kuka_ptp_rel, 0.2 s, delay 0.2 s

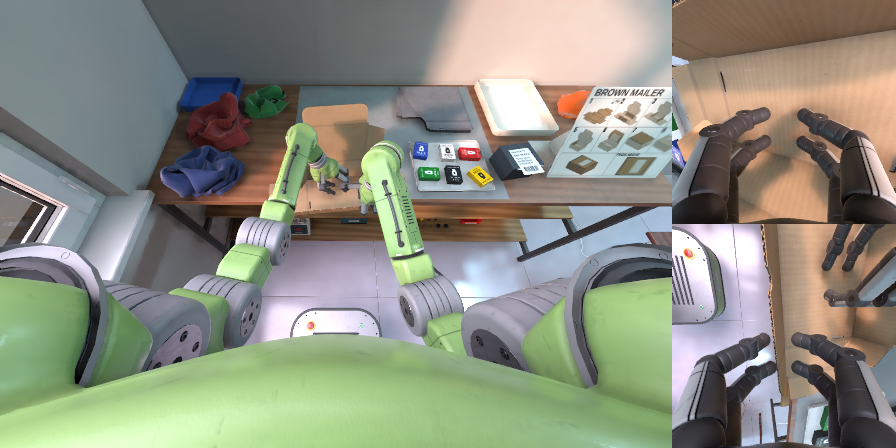R joints -15 -28 76 62 40 -123 53, 490 -98 83, 21 2 -98, 98 6 21, 22, tips 18 -22 145, 18 16 144, -18 16 143, -18 -17 144. L joints -11 18 33 46 60 -112 -40, 586 -9 26, 1 -42 -91, -1 91 -42, 29, tips 18 22 146, 18 -23 147, -18 -23 147, -18 23 146. Torso joints 701. Base. Head 0 64. Camera 92 0 726, 44 0 -90, 0 -100 0

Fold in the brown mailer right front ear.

R: PTP_REL {A1 5.95, A2 -2.42, A3 1.22, A4 1.02, A5 7.06, A6 0.12, A7 -3.83}
R: GRIP(33.7)
R: SET_thumb({thumb_x 0.0, thumb_y 1.4, thumb_z 0.0})
R: SET_index({index_x 0.0, index_y -3.6, index_z -0.8})
R: SET_middle({middle_x 0.0, middle_y -3.1, middle_z -0.3})
R: SET_ring({ring_x 0.0, ring_y 4.2, ring_z -0.7})
L: GRIP(41.7)
